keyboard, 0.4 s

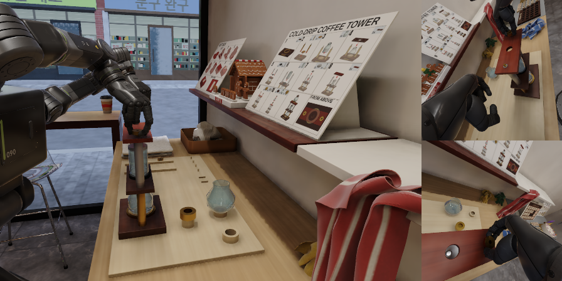R -199 189 758, -1 100 0, 93 1 -37, 22, tips 14 26 124, 24 64 126, 6 63 125, -10 42 56, -22 41 51. L -270 188 1026, 0 100 0, -81 0 58, 11, tips 17 -28 107, 17 -65 108, 7 -43 74, -10 -40 66, -22 -39 59. Base. Camera 1281, 1 27 96, 100 -2 0

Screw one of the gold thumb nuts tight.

R> e33 x15
